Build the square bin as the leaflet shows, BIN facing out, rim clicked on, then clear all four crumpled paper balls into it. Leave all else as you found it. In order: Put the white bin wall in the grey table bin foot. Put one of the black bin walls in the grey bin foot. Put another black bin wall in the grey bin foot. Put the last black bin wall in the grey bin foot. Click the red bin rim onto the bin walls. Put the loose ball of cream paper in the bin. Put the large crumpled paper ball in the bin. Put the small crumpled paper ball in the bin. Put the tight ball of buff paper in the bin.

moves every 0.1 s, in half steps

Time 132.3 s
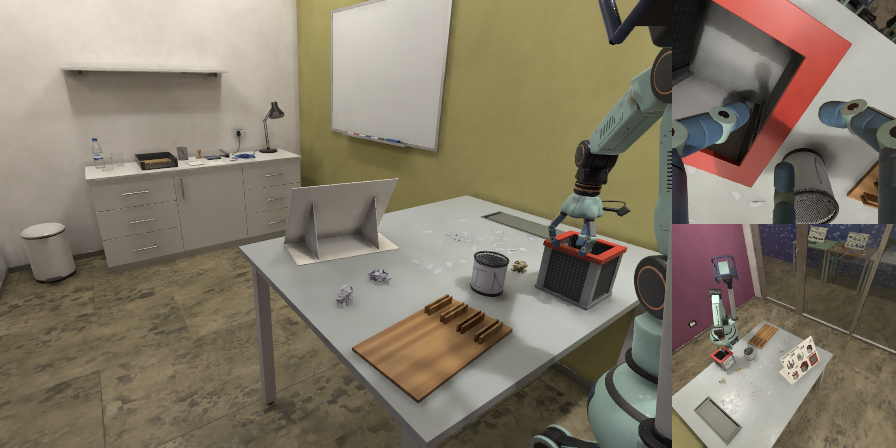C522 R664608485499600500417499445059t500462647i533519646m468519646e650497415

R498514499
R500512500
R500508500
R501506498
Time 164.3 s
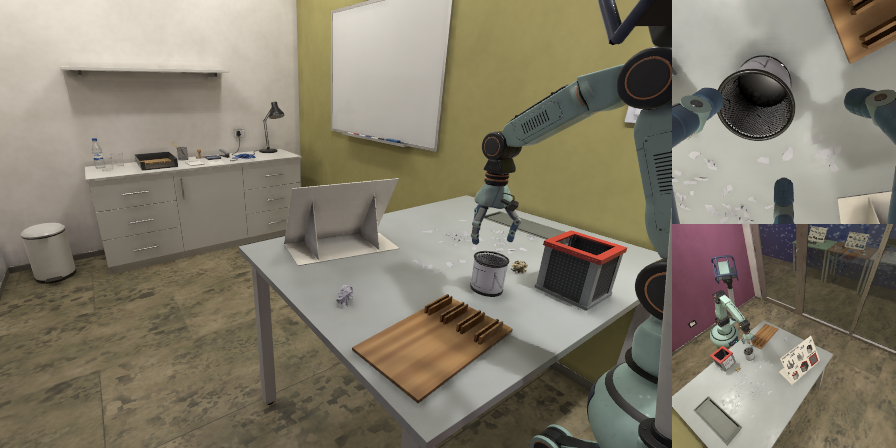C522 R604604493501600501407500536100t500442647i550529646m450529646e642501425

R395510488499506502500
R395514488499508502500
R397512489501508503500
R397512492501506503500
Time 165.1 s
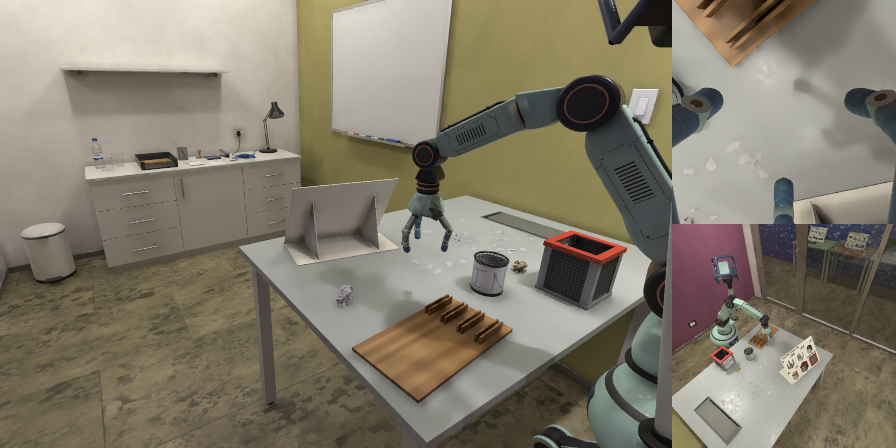C522 R558608488501600500411500546100t500442647i550529646m450529646e620513436

R398514487501508503500
R399514486499506502500
R398512487499506502500
R393510487502508501500
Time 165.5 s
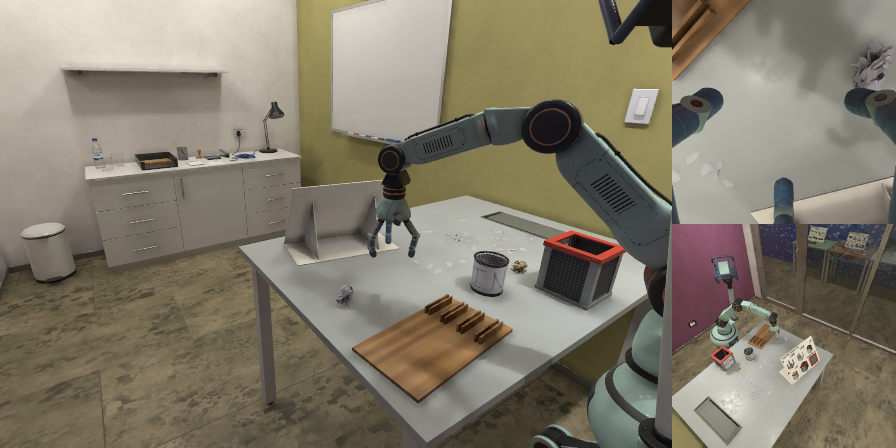C522 R535611485500600500414500551100t500442647i550529646m450529646e605525439

R396512486502508501500
R402516485501506503500
R414522488499506502500
R429528491499506502500
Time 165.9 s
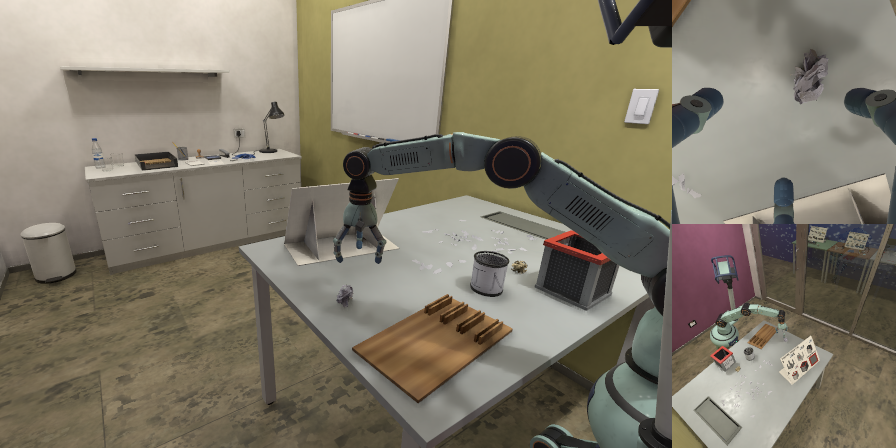C522 R514614482501600500417501555100t500442647i550529646m450529646e589544440

R453534495
R473538497
R488536499502500501500
R496530502
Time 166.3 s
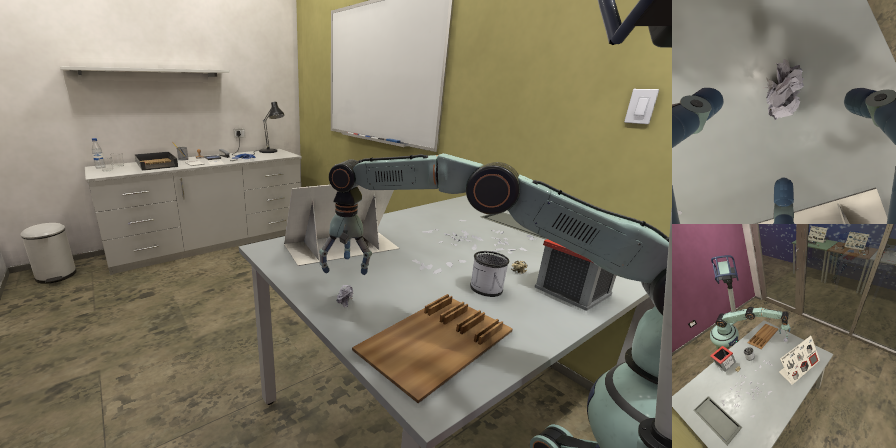C522 R506622481500600500417500556100t500442647i550529646m450529646e583555441

R499516502
hold
hold
R500502500500504500500t500501500i499499500m501499500
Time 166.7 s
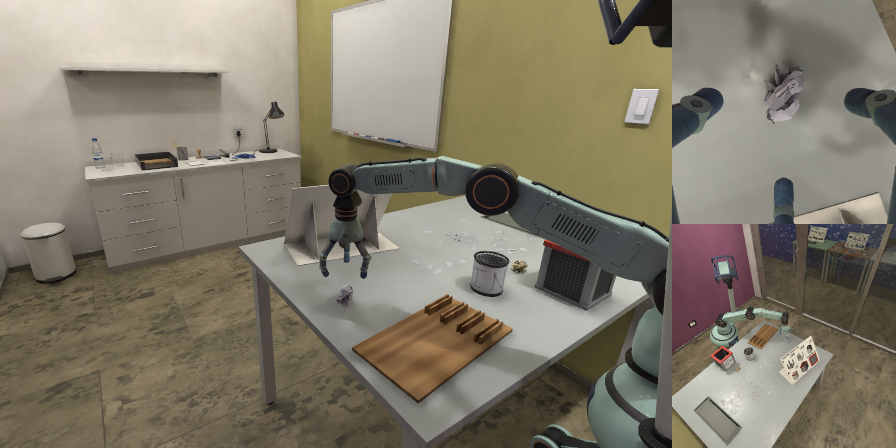C522 R506624481500600501417500556100t500442647i550529646m450529646e583555441

R501506498500510500500t500504500i495497500m506497500
R501510498500518500500t500501500i499499500m501500500
R500512500500522500500t500504500i495497500m505498500
R500518500500528500500t500499500i501501500m499501500
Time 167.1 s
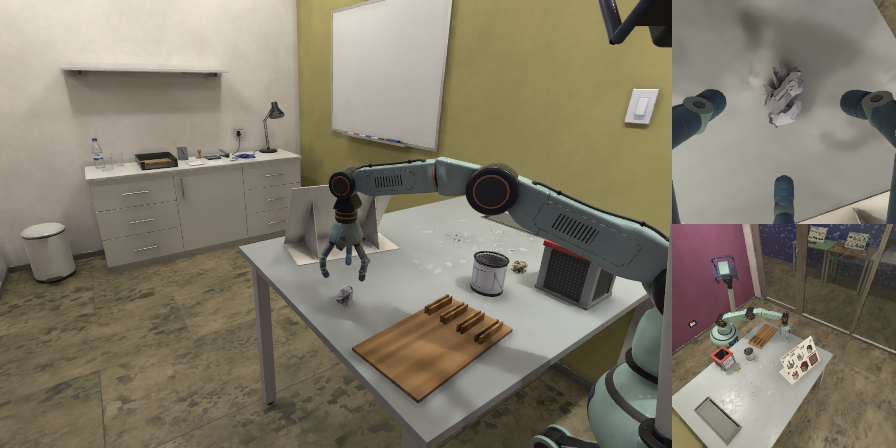C522 R506626481500600501425500566094t500444647i547527646m453528646e583555441

R500520500500532500500t500499500
R500520500500534500500t500499500
R500520500500536500500
R500522500500538500500
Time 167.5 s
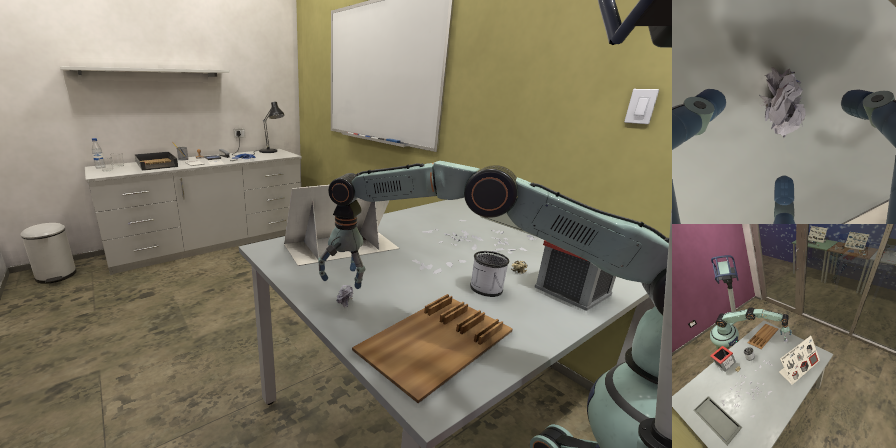C522 R507631481501600500445500583096t500444647i548528646m452528646e583557441

R500524500500536500500
R500524500500534500500
R501526498500532500500
R501534498502522501500
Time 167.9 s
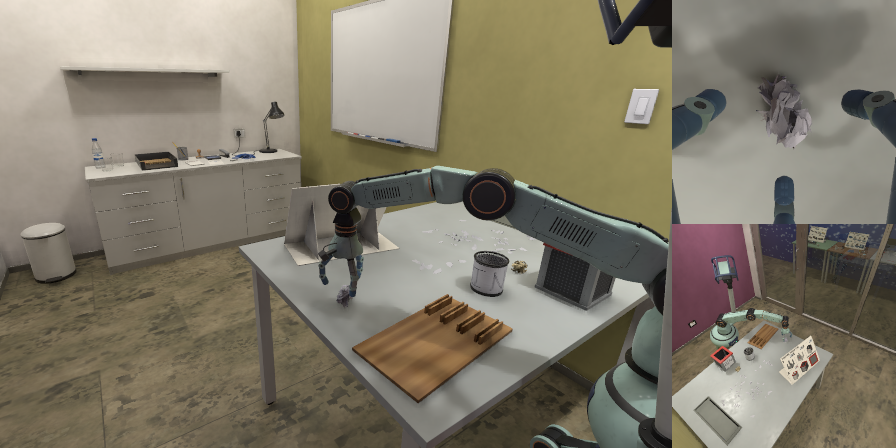C522 R507636481501600500469500595096t500444647i548528646m452528646e582558441

R500542500502510501500
R500540500
R500532500
R500518500
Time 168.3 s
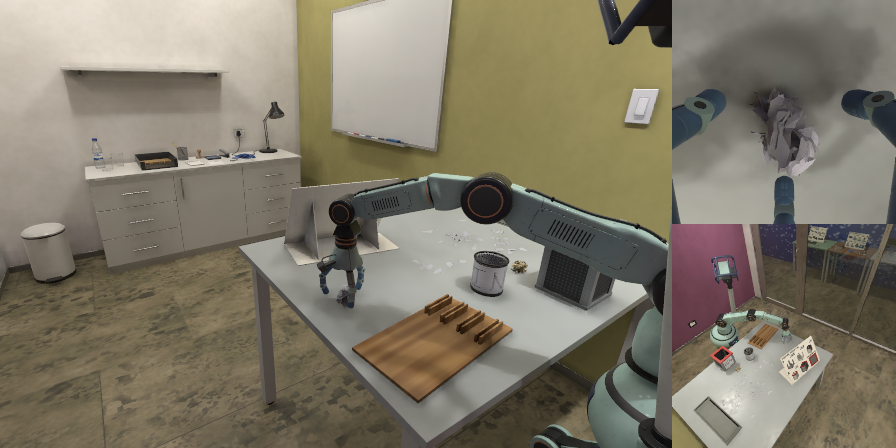C522 R507645481501600501473499596096t500444647i548528646m452528646e582561442

hold
hold
Rt500505500i496497500m504497500
hold
Rt500505500i496497500m504497500
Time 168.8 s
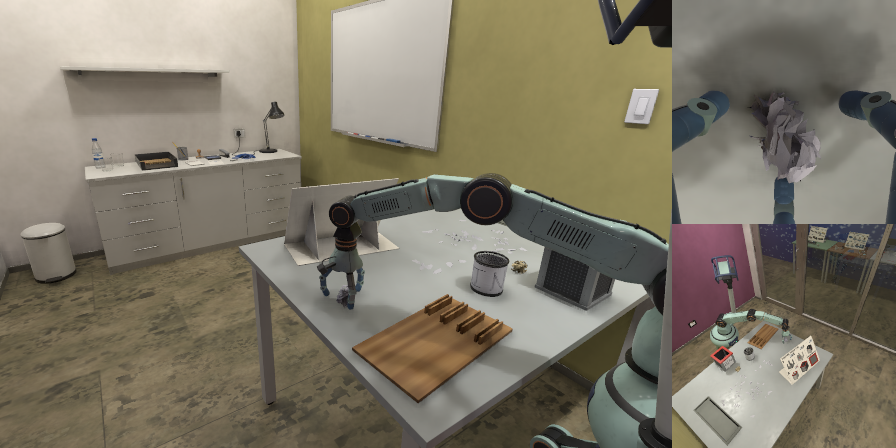C522 R507645481500600501473499596089t500447647i546526646m454526646e582561442

Rt500504500i495497500m505497500
Rt500504500
Rt500504500i495498500m505498500
Rt500505500i496498500m504498500
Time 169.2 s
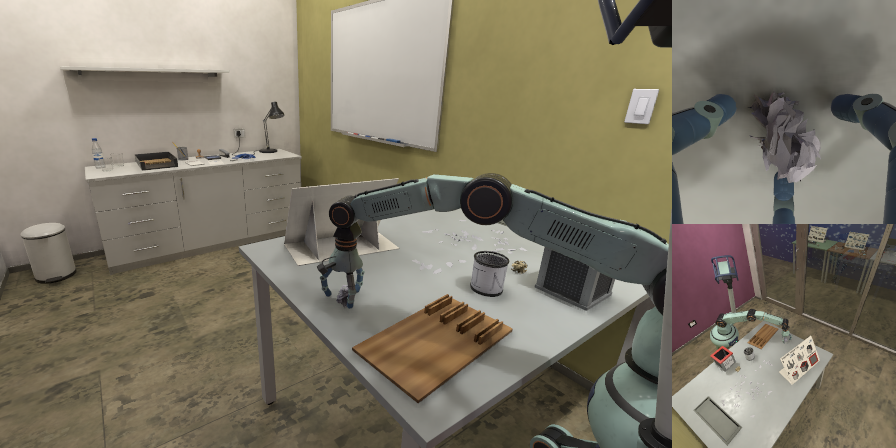C522 R507645481500600501473499596079t500452647i541524646m459523646e582561442

Rt500505500i496498500m504498500
Rt500505500i496497500m504497500
Rt500505500i496497500m504497500
Rt500505500i496497500m504497500
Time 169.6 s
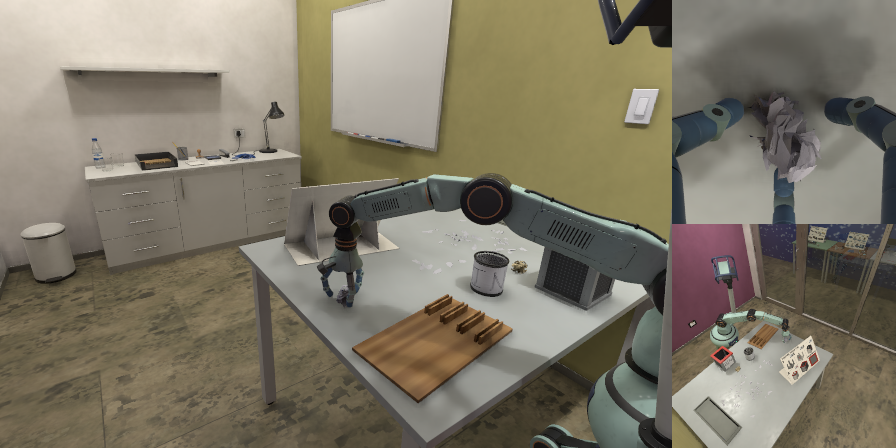C522 R507645481500600501473499596068t500458647i536521647m464521646e582561442

Rt500505500i496498500m504498500
Rt500505500i496498500m504498500
Rt500505500i496498500m504498500
Rt500505500i496498500m504498500
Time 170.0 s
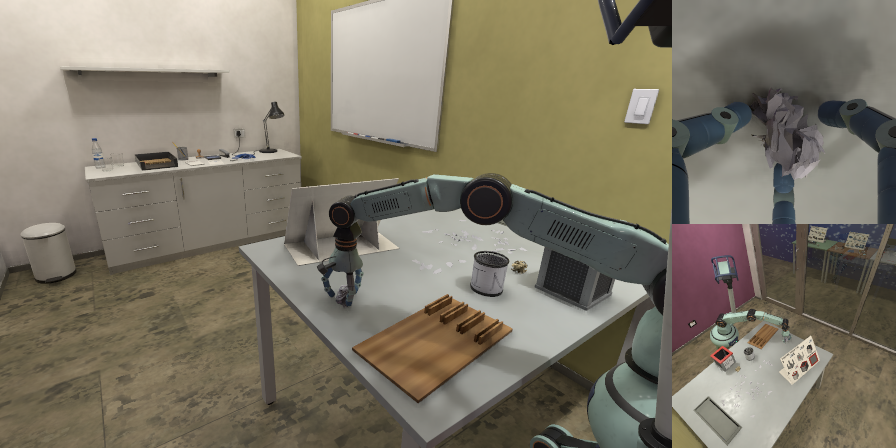C522 R507645481500600501473499596057t500465647i532518647m468518647e582561442

Rt500505500i496498500m504498500
Rt500505500i496498500m504498500
Rt500505500i496498500m504498500
Rt500501500i499499500m501500500
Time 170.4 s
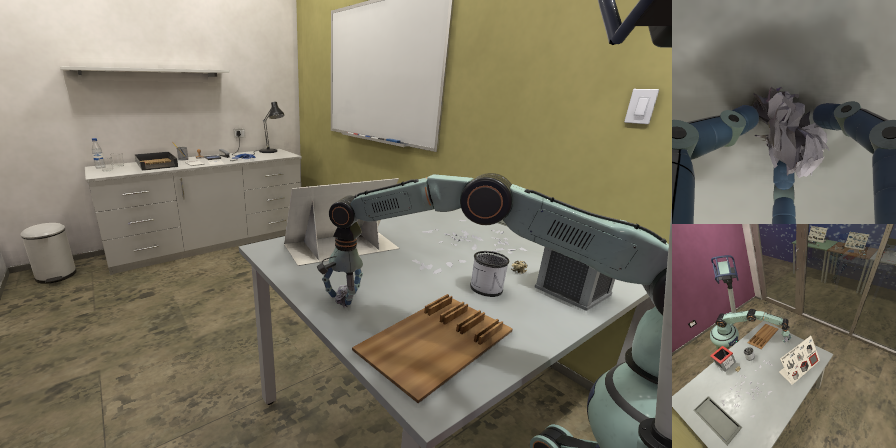C522 R507645481500600501473499596049t500470647i529517647m471517647e582561442

Rt500503499i495497499m504498499
Ri495497498
Rt500504498i494497498m505497498
Rt500504499
hold
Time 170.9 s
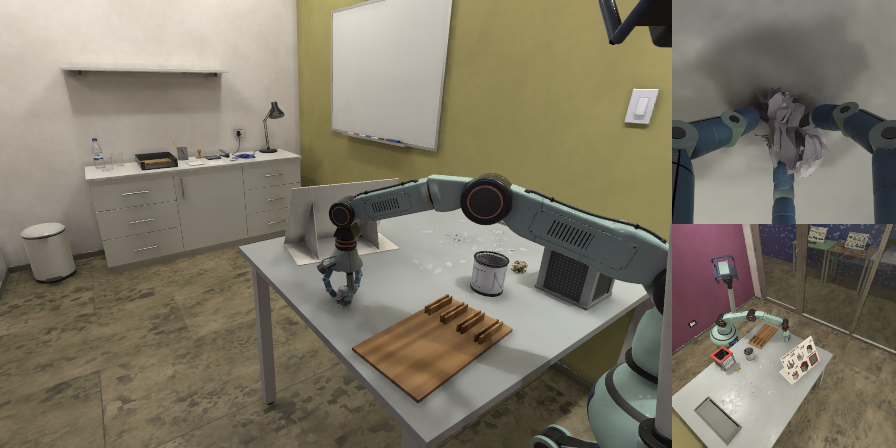C522 R507645481500600501473499596046t500471646i528516646m472516646e582561442

R500494500
R503488499
R503480499
R502474501i495497499m505499500
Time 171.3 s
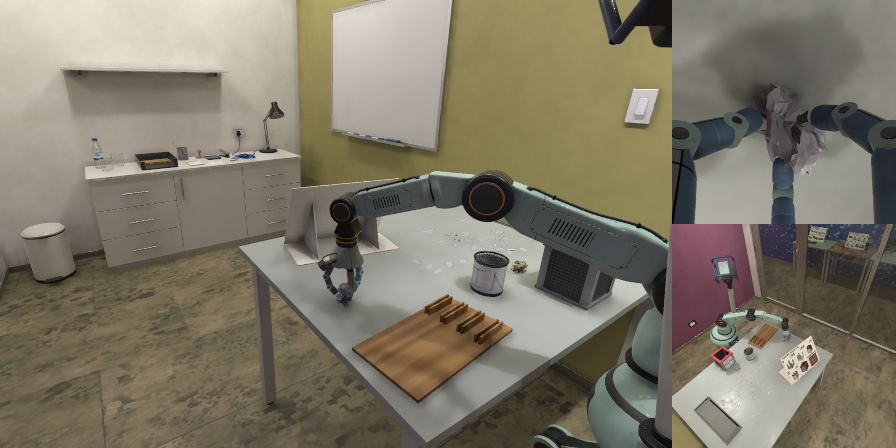C522 R507642481500600501473499596044t500473646i527515646m473515646e582559442

R502464501t500501500
R503458502m505500499
R504462501i495499499
R504468501
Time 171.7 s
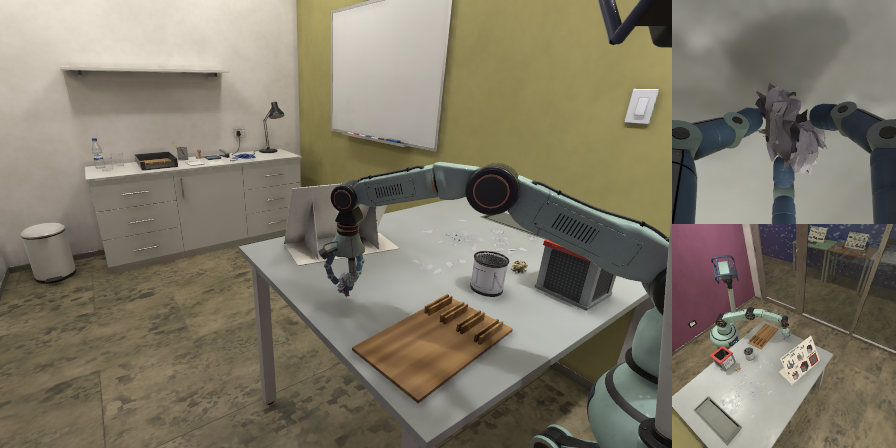C522 R508634481500600501473499596043t500473646i527515646m474515646e584555441

R503476499
R503484499
R500492500
R500496500
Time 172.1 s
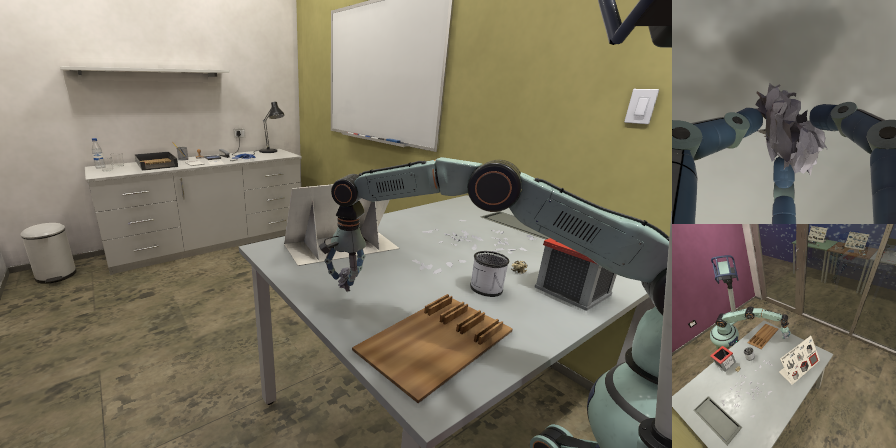C522 R508631481500600501473499596043t500473646i527515646m474515646e584553441

hold
hold
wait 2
Ri494499498
hold
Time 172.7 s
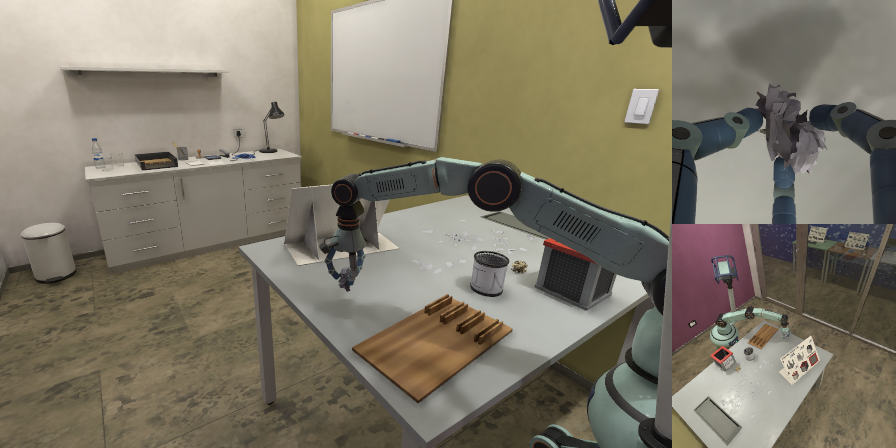C522 R508630481500600501473499596042t500473646i527515646m474515646e584553441

Ri497498499m503498499
hold
R506494502
R516486501t500501499i497499499m503499499
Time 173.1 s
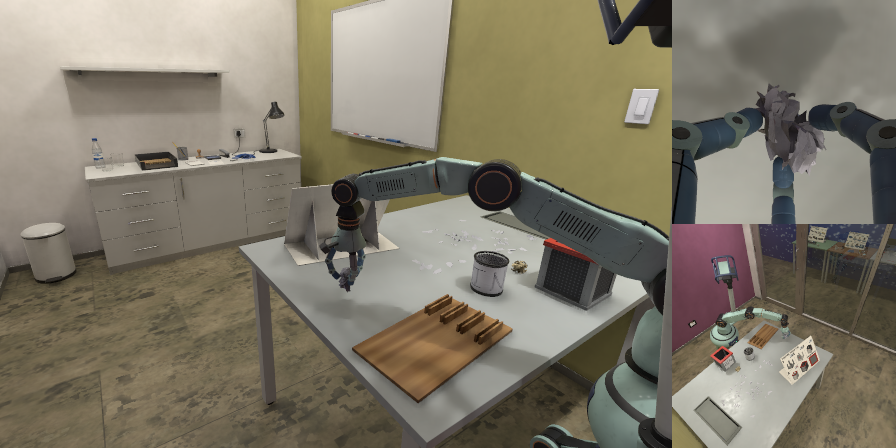C522 R509630481500600501473499596042t500473646i527514646m474514646e585552441

R525476502
R531470504
R540460505
R552450506m503500500
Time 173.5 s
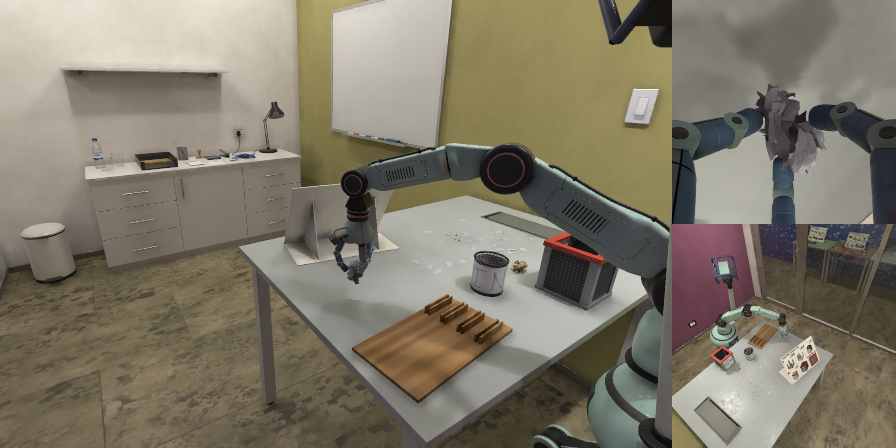C522 R516623482500600501473499596042t500473646i527514646m474514646e590542441

R563444506i496500499
R571444509498500499500
R581452508
R588466508498502499500i497499499m503499499
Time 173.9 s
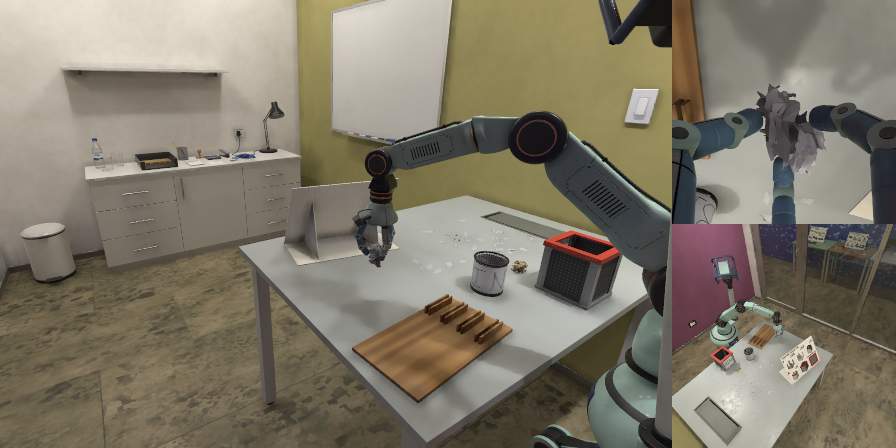C522 R531612484500600501473499596042t500473645i526515646m474515646e603526439

R595476508498504499500
R603484508
R601488507501504498500
R600488509
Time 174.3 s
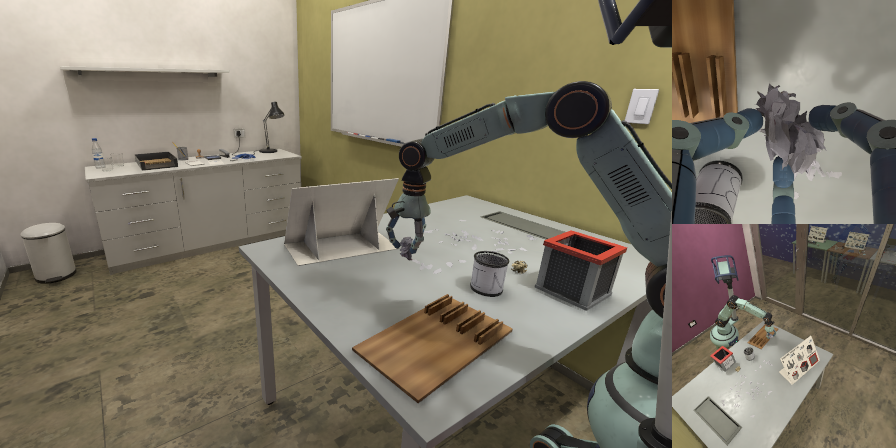C522 R553608485500600501476499597042t500473645i526515646m474514646e618513436

R603486511498504499500
R603486511
R602488513499502497500
R599488510499504497500
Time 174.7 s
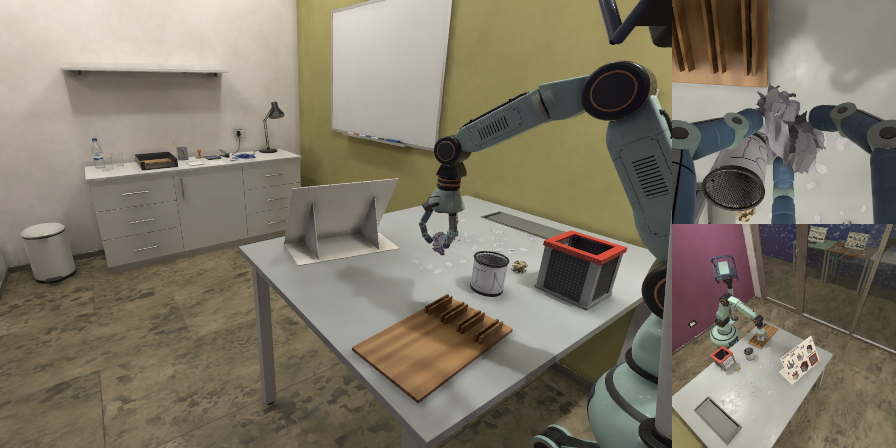C522 R576605488499600500478500597042t500473645i526515646m474514646e631505431

R599486510
R600484512501504498500
R600484512
R602484510499504497500
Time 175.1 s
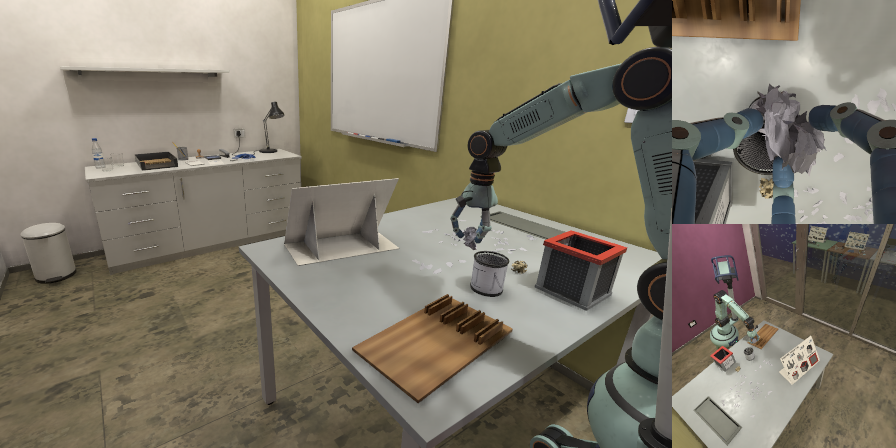C522 R598602490499600501480499598042t500473645i526515646m474514646e641500424

R600486512
R602488513499502497500
R602488513499504497500
R603486511
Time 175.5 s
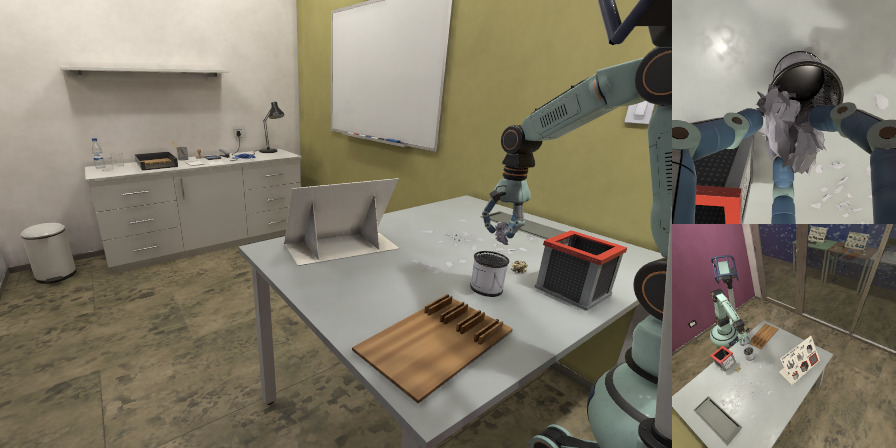C522 R621599492500600500483500599042t500473645i526515646m474514646e647498418

R600488509501502498500
R601492507501504498500
R599496506
R599498506
